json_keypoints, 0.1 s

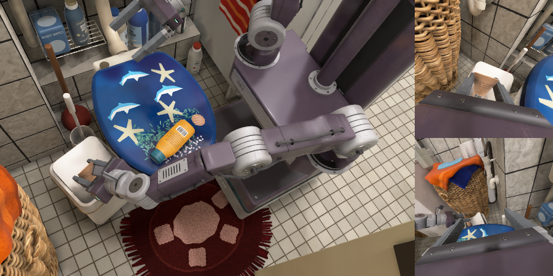R 443 -286 661, 86 9 -50, 7 -100 -5, 110. L 664 -98 417, 39 -67 -63, -86 -51 0, 49. Camera 654 297 1361, -33 -32 -89, -86 49 15
{"right": {"points": [339.7, -296.9, 720.6, 438.3, -221.2, 664.4, 447.9, -350.6, 657.3]}, "left": {"points": [617.5, -18.0, 493.5, 634.5, -115.7, 417.6, 694.2, -80.6, 417.4]}}

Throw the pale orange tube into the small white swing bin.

{"right": {"points": [339.8, -296.8, 720.2, 438.5, -221.1, 664.0, 448.2, -350.6, 657.0]}, "left": {"points": [617.3, -18.4, 469.0, 638.7, -113.7, 393.2, 690.0, -83.6, 393.1]}}
